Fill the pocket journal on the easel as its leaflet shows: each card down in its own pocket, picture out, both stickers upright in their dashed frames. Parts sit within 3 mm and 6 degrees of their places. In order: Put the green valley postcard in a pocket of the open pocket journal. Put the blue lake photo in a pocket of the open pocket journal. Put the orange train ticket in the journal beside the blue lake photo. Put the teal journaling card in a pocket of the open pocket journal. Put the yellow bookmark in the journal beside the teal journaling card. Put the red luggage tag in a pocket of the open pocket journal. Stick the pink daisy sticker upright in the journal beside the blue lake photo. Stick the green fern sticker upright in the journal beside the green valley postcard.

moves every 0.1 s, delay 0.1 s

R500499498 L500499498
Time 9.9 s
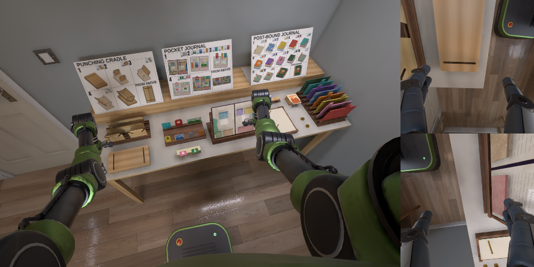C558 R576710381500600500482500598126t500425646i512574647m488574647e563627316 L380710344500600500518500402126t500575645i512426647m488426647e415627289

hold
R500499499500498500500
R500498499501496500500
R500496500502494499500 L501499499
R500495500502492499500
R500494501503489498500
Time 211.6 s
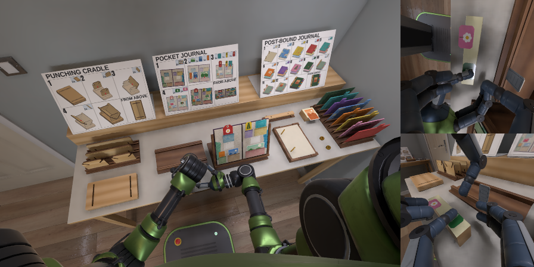C558 R494706324416529545546497589033t500474645i512524647m488524646e552654236 L490700317502600492477508597047t500532629i512469631m488469631e443655235

R499499506501505500500
R498500506501504500500
R497503505
hold
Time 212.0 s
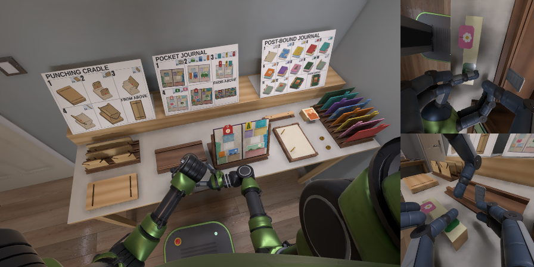C558 R494707326418529549551497586032t500475645i512524647m488524646e552654236 L490700317502600492477508597047t500532629i512469631m488469631e443655235

R499503501500501500500
R500501498
R501501496
R501500494
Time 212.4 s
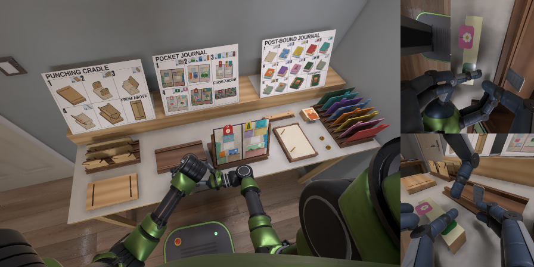C558 R494707327419529550552497586032t500475645i512524647m488524646e552654236 L490700317502600492477508597047t500532629i512469631m488469631e443655235

R501500494
R501500494
R501501494
R501501494t500498500
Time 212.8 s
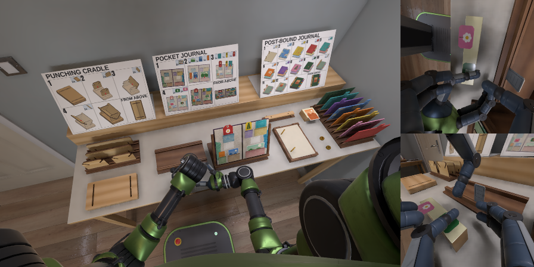C558 R494707326419529551552497585030t500476645i512524647m488524646e552653235 L490701317502600492477508597047t500532629i512469631m488469631e443655235

R502501494
Rt500497501
R501501496
Rt500496501
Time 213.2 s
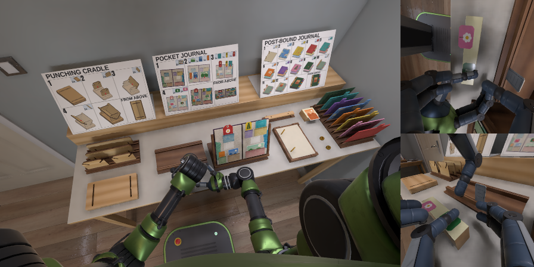C558 R494707325419529551552497585030t500476645i512524647m488524646e552653234 L490701317502600492477508597047t500532629i512469631m488469631e443655235

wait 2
R502498495500499499500t500496501
R504495493501498499500
R508492490503495498500t500496500
R511490489506493497500t500497500i500501500m500501500
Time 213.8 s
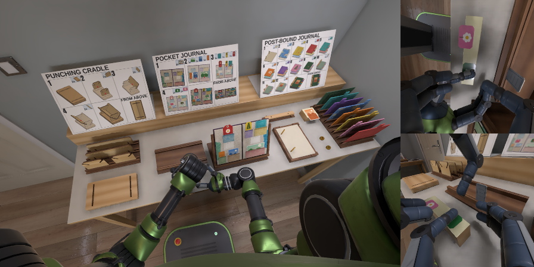C558 R495706323418529549550496586034t500473646i512524647m488524646e552653232 L490700317502600492477508597047t500532629i512469631m488469631e443655235

R513491488508491495500t500500499
R514493487510490494500i500502500m500502500
R514495488511490494500t500501500
R513496489512490494500t500499500i500502500m500502500 L500500499
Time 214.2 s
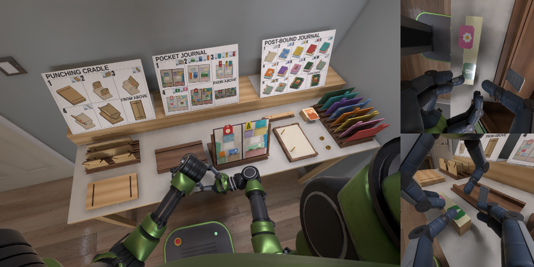C558 R500704319415529543540484590036t500473645i512525647m488525646e550652231 L490700317502600492477508597047t500532629i512469631m488469631e443655235

R513497490512491494500m500502500 L498502497
R512498490512491494500t500497500i500503500m500503500 L495505494
R512498491512492495500m500503500 L491509491
R511499492513492495500t500496500i500504500m500504500 L489511489
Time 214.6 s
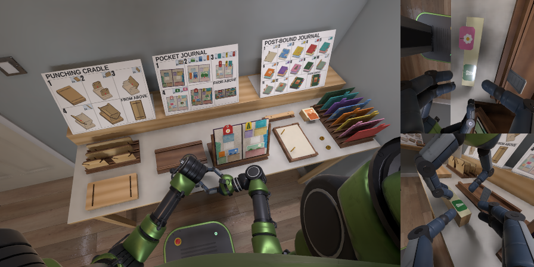C558 R504703315412529538528468590041t500470645i512528647m488529646e548652230 L489702316502600492477508597047t500532629i512469631m488469631e442655234

R511500494513493495500i500504500m500504500 L488511488
R510501495512493494500t500496500i500504500m500504500 L488511488
R509502496510495495500 L491511490
R507502497507496497500 L494510494
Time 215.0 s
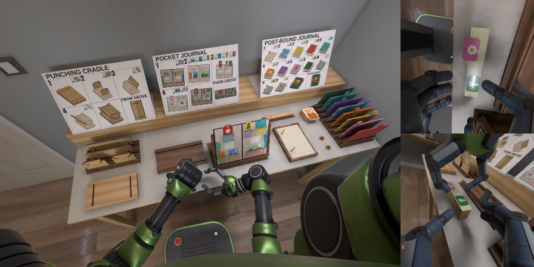C558 R508703314411529536520455587049t500466645i512532647m488533646e547652229 L485706312502600492477508597047t500532629i512469631m488469631e439655229

R505501498 L497507496
R502500499502499499500 L498504498
hold
hold
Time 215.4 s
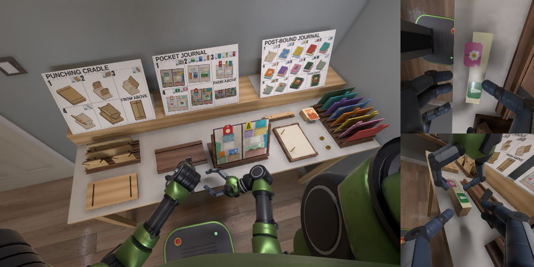C558 R509704314411529535518452586050t500466645i512533647m488533646e547652229 L485708312502600492477508597047t500532629i512469631m488469631e438655228

hold
L500502499
L500504499
L500505499
L500504499
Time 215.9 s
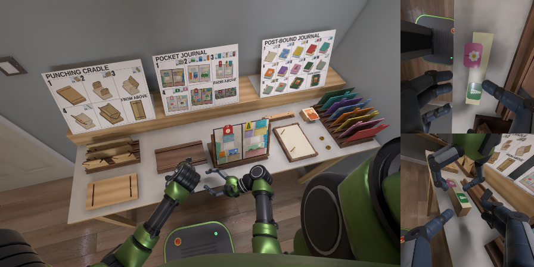C558 R509704314411529535518452586050t500466645i512533647m488533646e547652229 L485709312502600492477508597047t500532629i512469631m488469631e438655228

L501502499
L502501499
L504500500
L504500500
